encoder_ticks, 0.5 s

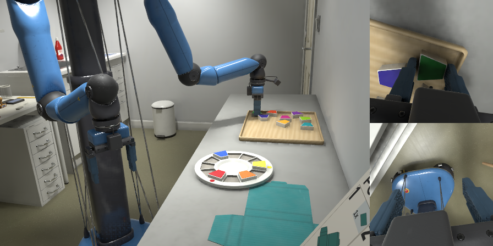R joints -12 4 110 0 -113 12, 439 -142 87, 0 0 -100, 0 -100 0, 94. L joints 76 14 85 0 -99 150, 184 647 27, 0 0 -100, -72 69 0, 46. Torso joints 735. Camera 1193 -393 474, -80 51 -32, 55 83 -6
1916,2088,3296,2049,760,2181,94,2917,2210,3014,2046,918,3751,46,735

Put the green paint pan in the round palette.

1916,2088,3296,2049,760,2181,94,2918,2206,3018,2049,921,3750,34,735
